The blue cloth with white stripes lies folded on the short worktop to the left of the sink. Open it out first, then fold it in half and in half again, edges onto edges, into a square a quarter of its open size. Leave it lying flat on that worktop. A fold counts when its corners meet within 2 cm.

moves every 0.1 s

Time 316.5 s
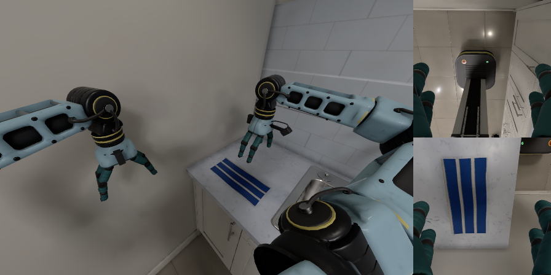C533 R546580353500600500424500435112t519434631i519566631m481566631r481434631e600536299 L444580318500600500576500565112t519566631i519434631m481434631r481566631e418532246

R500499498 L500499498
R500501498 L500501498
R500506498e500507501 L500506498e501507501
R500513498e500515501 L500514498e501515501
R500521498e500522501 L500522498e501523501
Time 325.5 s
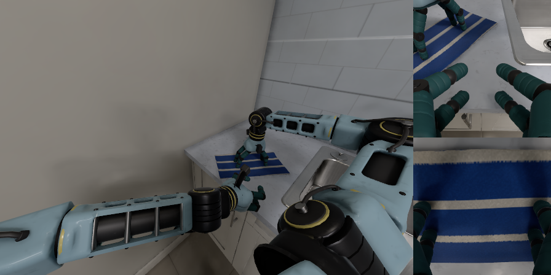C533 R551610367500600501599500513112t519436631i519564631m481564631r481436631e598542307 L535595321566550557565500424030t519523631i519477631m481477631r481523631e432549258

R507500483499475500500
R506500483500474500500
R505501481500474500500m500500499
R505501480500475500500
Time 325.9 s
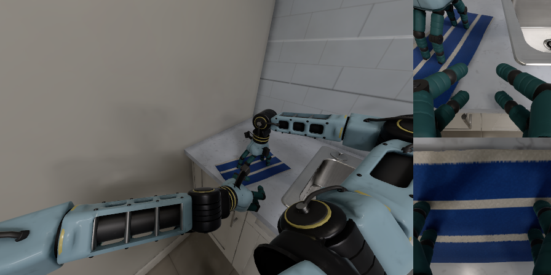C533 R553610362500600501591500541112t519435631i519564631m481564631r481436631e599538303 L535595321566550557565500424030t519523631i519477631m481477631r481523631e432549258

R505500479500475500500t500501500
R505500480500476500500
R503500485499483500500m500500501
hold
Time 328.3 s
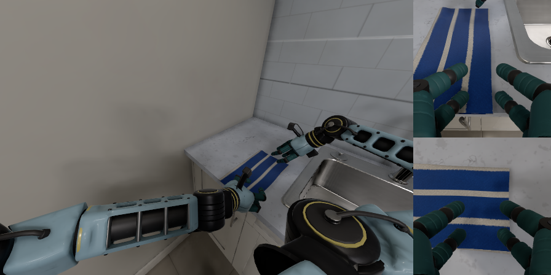C533 R580597366457579543572502569037t519474631i519527631m481525632r481473632e609548266 L537599323565551556565500424030t519523631i519477631m481477631r481523631e435552259

R519506503517499514500t500512497i500483495m500484495r500516495 L502504500
R516508502516499514500t500502500i500498500m500498500r500503500 L502504500
R513510500516499514500m500502500 L502503501
R509509499513500512500 L501503501
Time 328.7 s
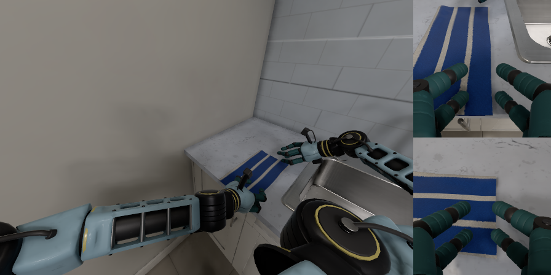C533 R586599368445562556571500570025t519479631i519520630m481520631r481479631e610561260 L538601323565551556565500424030t519523631i519477631m481477631r481523631e436553260

R505506499509500507500
Rt500499500r500499500
hold
hold
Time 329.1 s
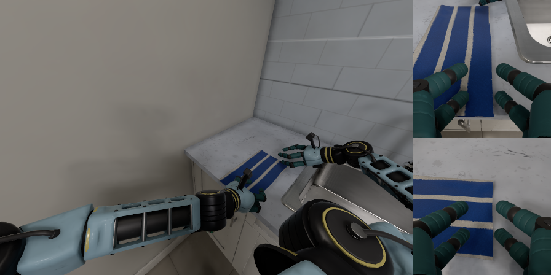C533 R587601368441554560571499570030t519477631i519523631m481523631r481477631e609567259 L538602324565551556565500424030t519523631i519477631m481477631r481523631e436553260

hold
R501507499 L501506498
R501514499 L501512498
R501517499 L501515498
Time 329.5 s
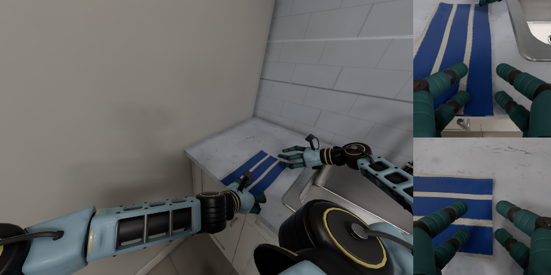C533 R587604368441554560571499570030t519477631i519523631m481523631r481477631e609568259 L539604323565551556565500424030t519523631i519477631m481477631r481523631e436555260

R500515499 L501514498
R500509499 L500509498
hold
hold
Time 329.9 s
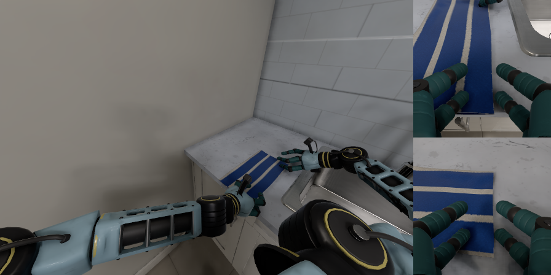C533 R587607368441554560571499570030t519477631i519523631m481523631r481477631e609570259 L539607323565551556565500424030t519523631i519477631m481477631r481523631e436558260

R500501499
hold
R500501499500500500500
R500500499
R500498499r500499500 L500499499
L500498499
Lm500501499r500499499
R500498499
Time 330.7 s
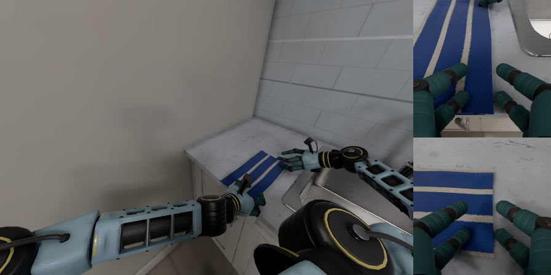C533 R587606368441554560571500570030t519477631i519523631m481523631r481477631e609569259 L539606323565551556565500424030t519523631i519477631m481477631r481523631e436558260

hold
L499499499r500501500
Lm500499501
Rt500505500i500495500m500496500r500504500 Lt500495500i500506500m500504501r500496501
hold
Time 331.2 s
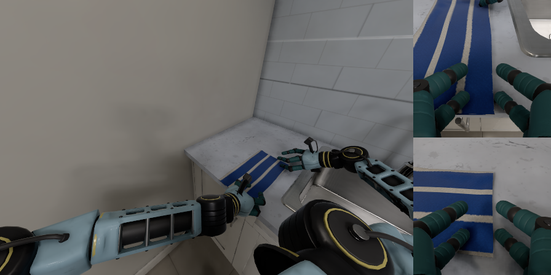C533 R588606368441554560571500570028t519478631i519522631m481522631r481477631e609569259 L539606323565551556565500424028t519522631i519478631m481478631r481522631e436558260

Rt500505500i500495500m500496500r500505500 Lt500495500i500506500m500505500
Rt500505500i500495500m500496500r500504500 Lt500495500i500506500m500506500r500495500
Rt500505500i500495500m500496500r500504500 Lt500495500i500506500m500506500r500494500
Rt500505500i500495500m500496500r500504500 Lt500495500i500506500m500506500r500494500
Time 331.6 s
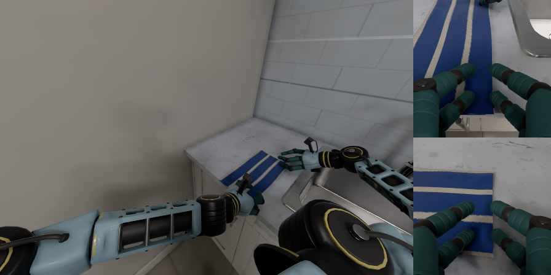C533 R588606368441554560571500570015t519485631i519516631m481517631r481483631e609569259 L539606323565551556565500424013t519515631i519485631m481485631r481516631e436558260

Rt500505500i500495500m500496500r500504500 Lt500495500i500506500m500506500r500494500
Rt500505500i500495500m500496500r500504500 Lt500495500i500506500m500506500r500494500
Rt500505500i500495500m500496500r500504500 Lt500495500i500506500m500506500r500494500
Rt500505500i500495500m500496500r500504500 Lt500494500i500506500m500506500r500494500
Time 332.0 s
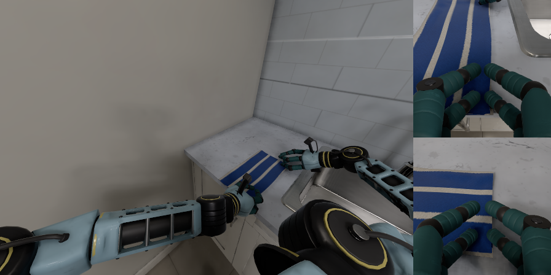C533 R588606368441554560571500570003t519491631i519510631m481513631r481487631e609569259 L539606323565551556565500424000t519509631i519492631m481491631r481510631e436558260

Rt500505500i500495500m500496500r500504500 Lt500494500i500506500m500506500r500494500
Rt500505500i500495500m500496500r500504500 Lt500494500i500506500m500506500r500494500
Rt500506499i500494499m500496500r500504500 Lt500494499i500507499m500506499r500493499
Ri500493499m500496500r500504500 Lt500494497i500509496m500507497r500492497
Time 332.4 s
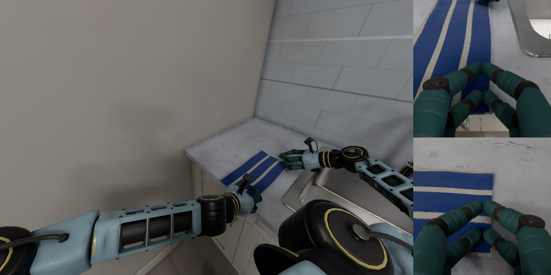C533 R588606368441554560571500570000t519495632i519508632m481508631r481492631e609569259 L539606323565551556565500424000t519506633i519493634m481494633r481507633e436558260

Rt500505499i500492499m500496500r500499500 Lt500490496i500515493m500513494r500487494
Rm500498500 Lt500488494i500518491m500516492r500484492
Rt500507497i500491496m500495498r500506498
Rt500511495i500485492m500490495r500512495
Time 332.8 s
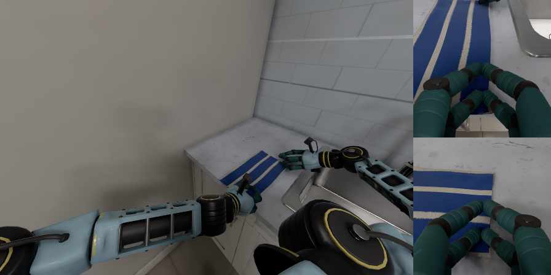C533 R588606368441554560571500570000t519495633i519507634m481506631r481492631e609569259 L539606323565551556565500424000t519505632i519494633m481495632r481506633e436558260

Rt500512494i500483491m500489494r500514494 Lt500489495
Rm500489495r500512495
Ri500484492
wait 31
R500498499 L500499499
R499496499 L499496499
R499492500 L499492500
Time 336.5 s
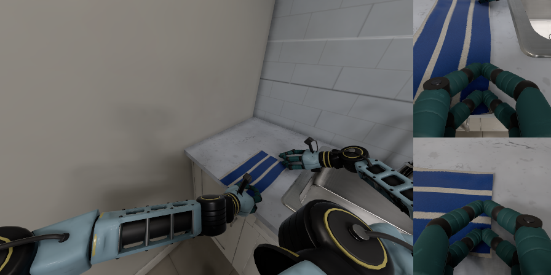C533 R588606368441554560571500570000t519496632i519507633m481506631r481494631e609569259 L539606323565551556565500424000t519505632i519494633m481495632r481506633e436557260

R497486501 L498485501
R496481503 L497481502
R497484502 L497484502
Rt500500499i500497498m500501500r500500501
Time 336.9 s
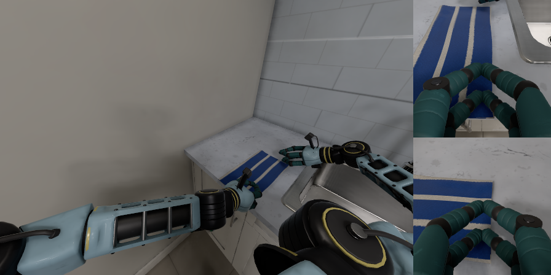C533 R587601369441554560571500570000t519496632i519507633m481506631r481494631e609567260 L538601324565551556565500424000t519505632i519494633m481495632r481506633e436553260

Rt500499499i500498498r500499500 Lt500500499i500502498m500501499r500498499
R499498499i500497498 Li500501498m500500499r500499499
Rt500502498i500494497m500497498r500503498 Lt500500499
Rt500504498i500493497m500494498r500506498 Lt500499499i500503498m500502498r500498498
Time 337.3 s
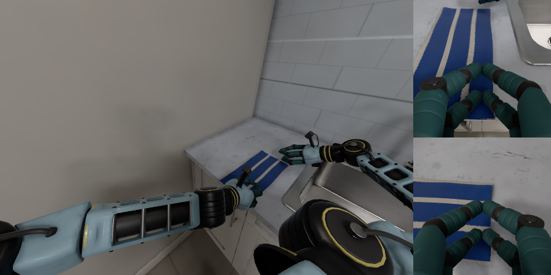C533 R587600369441554560571500570000t519494631i519507632m481506631r481494631e609567260 L538600325565551556565500424000t519506632i519493632m481493632r481507632e436552260

Rt500504498i500493497r500506498 Lt500497498i500505497m500505497r500495497
Li500506497m500506497r500494497
Rm500495498 Lt500496498i500507497m500507497r500493497
Rt500503498i500495497m500496498r500504498 Li500506497m500506497r500494497
Rt500496499i500502498m500502499r500498499 Lt500504500i500499499m500498499r500501499
Rt500486500i500512499m500512500r500488500 Lt500513500i500488500m500488500r500512500
Rt500482500i500517500m500516500r500484500 Lt500518500i500483500m500483500r500517500
Rm500514500r500486500 Lr500515500
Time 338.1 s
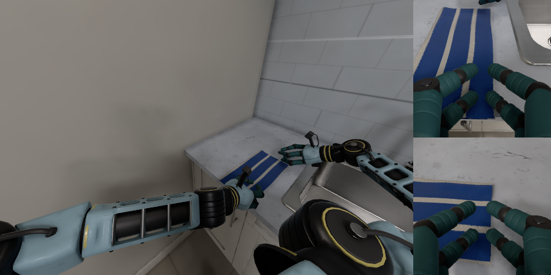C533 R587600369441554560571500570017t519482631i519515631m481515631r481485631e609567260 L538600325565551556565500424016t519517631i519485631m481485631r481515631e436552260

Rm500508500 Lt500507500
Rt500498500
hold
R500502498t500501500 L500502498t500499500i500500499r500500499
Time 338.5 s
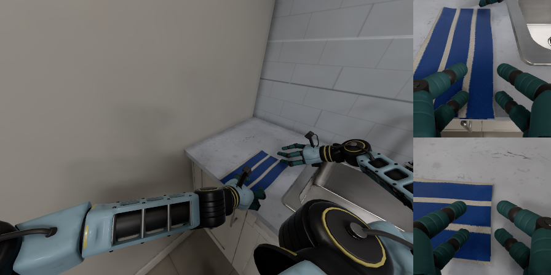C533 R587600369441554560571500570032t519476631i519524631m481523631r481477631e609567260 L538600325565551556565500424031t519524631i519476631m481477631r481524631e436552260

R501510495i500499500 L500510497i500501500r500499500
R502516493 L501517496
R502516494e499503498 L501517497
R501512496 L501513498
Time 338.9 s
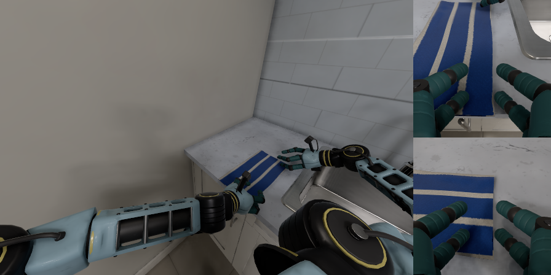C533 R587605367441554560571500570030t519477631i519523631m481523631r481477631e609568259 L538605324565551556565500424029t519523631i519477631m481476631r481523631e436556260

hold
R500503498
R500500499
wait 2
Rt500504500i500495500m500495500r500504500 Lt500495500i500506500m500505500r500495500
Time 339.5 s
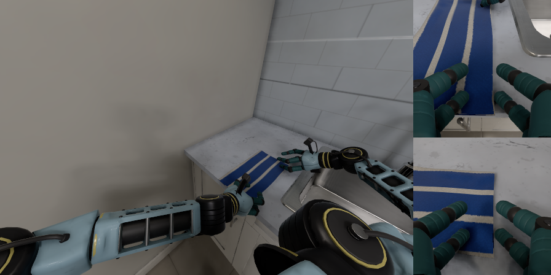C533 R587607367441554560571500570030t519477631i519523631m481523631r481477631e609568259 L538607324565551556565500424029t519523631i519477631m481476631r481523631e436558260

hold
Rt500504500i500495500r500504500 Lt500495500i500506500m500505500r500495500
Rt500504500i500495500m500495500r500504500 Lt500495500i500506500m500505500r500495500
Rt500504500i500495500m500495500r500504500 Lt500495500i500506500m500505500r500495500
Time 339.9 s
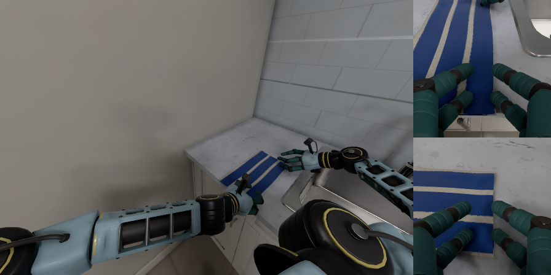C533 R587607367441554560571500570020t519482631i519517631m481518631r481481631e609568259 L538607324565551556565500424017t519517631i519484631m481482631r481517631e436558260

Rt500504500i500495500m500495500r500504500 Lt500495500i500506500m500505500r500495500
Rt500504500i500495500m500495500r500504500 Lt500495500i500506500m500505500r500495500
Rt500504500i500495500m500495500r500504500 Lt500495500i500506500m500505500r500495500
Rt500504500i500495500m500495500r500504500 Lt500495500i500506500m500505500r500495500
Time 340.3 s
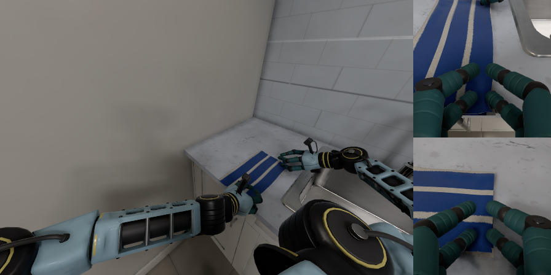C533 R587607367441554560571500570009t519487631i519512631m481512631r481486631e609568259 L538607324565551556565500424003t519510631i519491631m481487631r481511631e436558260

Rt500504500i500495500m500495500r500504500 Lt500495500i500506500m500505500r500495500
Rt500504500i500495500m500495500r500504500 Lt500495500i500506500m500505500r500495500
Rt500504500i500495500m500495500r500504500 Lt500494500i500506500m500506500r500495500
Rt500504500i500495500m500495500r500504500 Lt500493500i500506499m500506500r500494500
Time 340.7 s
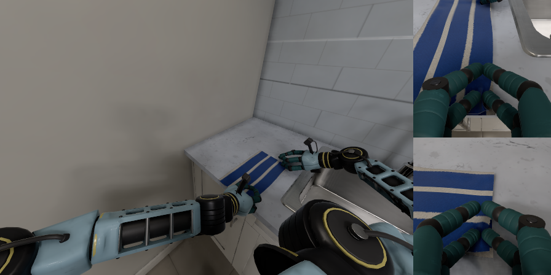C533 R587607367441554560571500570000t519491631i519506631m481507631r481490631e609568259 L538607324565551556565500424000t519507632i519494633m481491632r481508632e436558260

Rt500504500i500494500m500495500r500504500 Lt500493499m500507499r500493499
Rt500505500m500494499r500505500 Lt500495498i500507497m500505498r500495498
Rt500506500m500494499r500506500 Lt500491496i500513494m500511495r500489495
Rt500507499r500507499 Lt500488494i500518491m500516492r500484492
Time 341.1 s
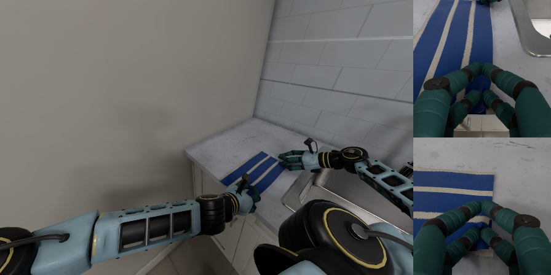C533 R587607367441554560571500570000t519493632i519506633m481506633r481490633e609568259 L538607324565551556565500424000t519505633i519493634m481491633r481508633e436558260

Rt500504498i500493497m500494498r500505498 Li500519491m500517492r500483492
Rt500508496i500487494m500488495r500511495 Lt500488494m500517492
Rt500511495i500482492m500483492r500516493
Rt500511495i500482491m500483491r500517492
Rt500511495
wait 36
R499496499 L499496499
R499491500 L499491500
R497485501 L497484501
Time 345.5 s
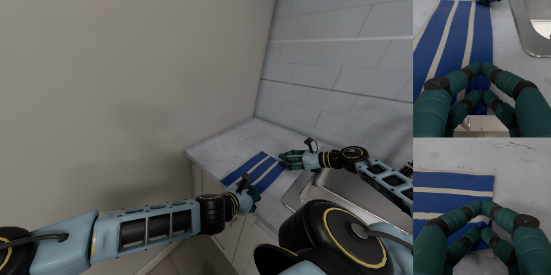C533 R587606367441554560571500570000t519494632i519505633m481505633r481491633e609568259 L538606324565551556565500424000t519504632i519494634m481492633r481507633e436557260

R496481503 L496481502
R496484502 L497485502
L498491501
Rm500485493
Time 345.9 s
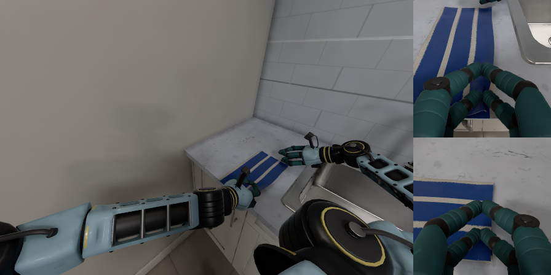C533 R586601368441554560571500570000t519494632i519505633m481503632r481492632e609566259 L537601325565551556565500424000t519504632i519494634m481492633r481507633e436553260

hold
hold
Rt500501499i500499498m500501499r500503499
Ri500500498r500502499
Rt500500499m500501499
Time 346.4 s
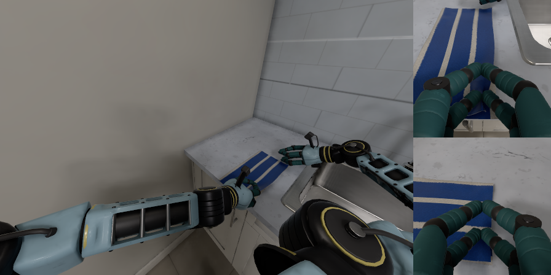C533 R586601368441554560571500570000t519494632i519507633m481506632r481492632e609566259 L537601325565551556565500424000t519504632i519494634m481492633r481507633e436553260

Rt500502498i500496497m500497498r500504498
Rt500503498i500494497m500495497r500506497
Rt500505498i500493497m500493497r500507497
Rm500494497
hold
Rt500503498
hold
Ri500494497r500506497
Rt500503499
Rm500495497r500505497
Rr500505498
hold
Rt500503499i500495498
Rr500505498
Rm500496498
hold
Rt500502499r500504498
hold
Ri500496497
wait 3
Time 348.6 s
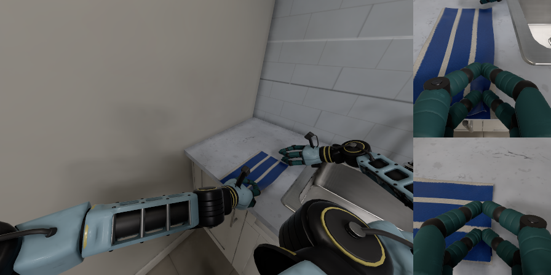C533 R586601368441554560571500570000t519494631i519507631m481506631r481493631e609566259 L537601325565551556565500424000t519504632i519494634m481492633r481507633e436553260

Rt500500499i500497499m500498499r500502499
Rt500491500i500507500m500507500r500493500
Rt500481501i500518501m500519501r500482501
Rt500479500i500522500m500522500r500479500
Rt500486500i500516500m500516500
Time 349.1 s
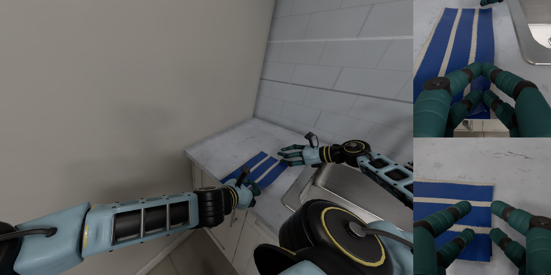C533 R586601368441554560571500570027t519477631i519521631m481520632r481480632e609566259 L537601325565551556565500424000t519504632i519494634m481492633r481507633e436553260

Rt500494500i500508500r500492500
Rt500499500i500502500m500502500
hold
R500503497t500501500r500501500
R501511494500501501500e500494496
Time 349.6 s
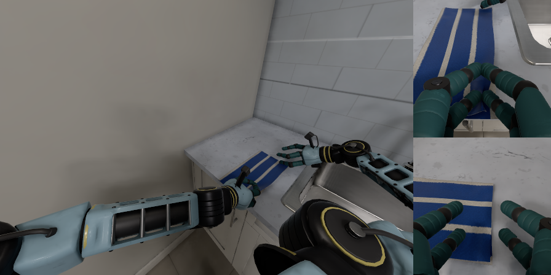C533 R586601368441554560571500570040t519472631i519528631m481528631r481472631e609566259 L537601325565551556565500424000t519504632i519494634m481492633r481507633e436553260

R502517492499502501500i500499500e501485498
R502516493t500501500m500499500e501486499
R501511495e501491502
Re500499500
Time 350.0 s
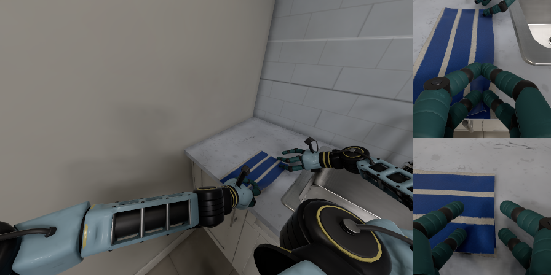C533 R587606367441554560572501569038t519473631i519527631m481527631r481473631e609562258 L537600325565551556565500424000t519504632i519494634m481492633r481507633e436552260

hold
R500500499
hold
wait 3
Rt500505500i500495500m500495500r500506500
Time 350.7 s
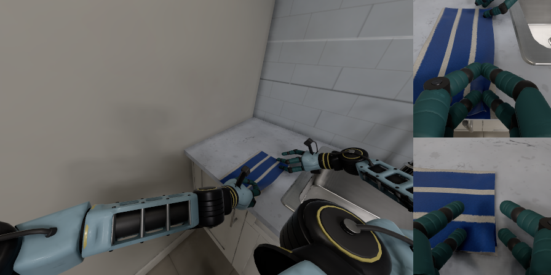C533 R587607366441554560572501569038t519473631i519527631m481527631r481473631e609562258 L537601325565551556565500424000t519504632i519494634m481492633r481507633e436553260

hold
Rt500505500i500495500m500495500r500506500
Rt500505500i500495500m500495500r500506500
Rt500505500i500495500m500495500r500506500
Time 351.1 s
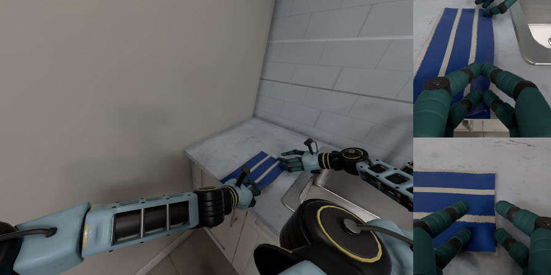C533 R587607366441554560572501569026t519479631i519521631m481521631r481479631e609562258 L537601325565551556565500424000t519504632i519494634m481492633r481507633e436553260

Rt500505500i500495500m500495500r500506500
Rt500505500i500495500m500495500r500506500
Rt500505500i500495500m500495500r500506500
Rt500505500i500495500m500495500r500506500
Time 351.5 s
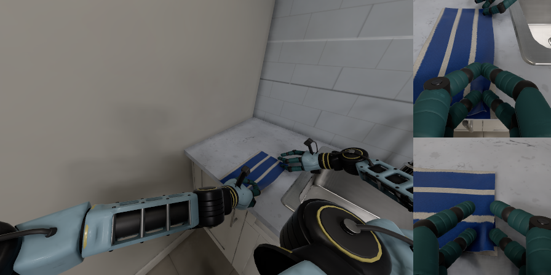C533 R587607366441554560572501569014t519486631i519516631m481516631r481486632e609562258 L537601325565551556565500424000t519504632i519494634m481492633r481507633e436553260

Rt500505500i500495500m500495500r500506500
Rt500505500i500495500m500495500r500506500
Rt500505500i500495500m500495500r500506500
Rt500505500i500495500m500495500r500506499
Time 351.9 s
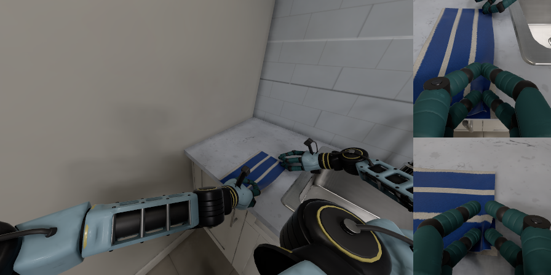C533 R587607366441554560572501569002t519492631i519510631m481510631r481492632e609562258 L537601325565551556565500424000t519504632i519494634m481492633r481507633e436553260

Rt500505500i500495500m500494500r500507499
Rt500505500i500495500m500493499r500507499
Rt500506500i500494500m500492499r500505499
Ri500493499m500497498r500503498
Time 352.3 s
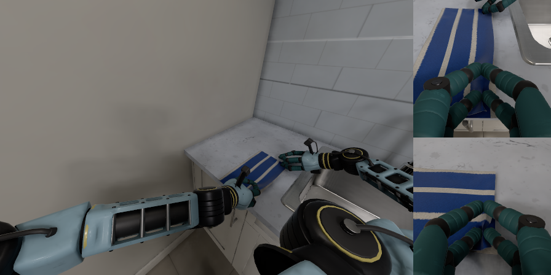C533 R587607366441554560572501569000t519495632i519508633m481509633r481492633e609562258 L537601325565551556565500424000t519504632i519494634m481492633r481507633e436553260

Rt500504498i500494497m500493497r500508497
R499499499t500508496i500487494m500487494r500515494
R499495499t500511495i500483492m500482493r500519492
R499490500t500511494m500482492
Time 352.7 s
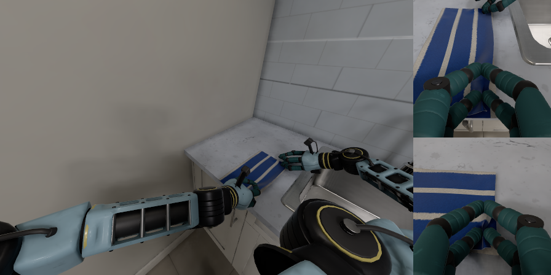C533 R587606366441554560572501569000t519497632i519508633m481509633r481493633e609562258 L537601325565551556565500424000t519504632i519494634m481492633r481507633e436553260

R497484502t500510495m500482492
R496481503t500510495
R496485502
hold
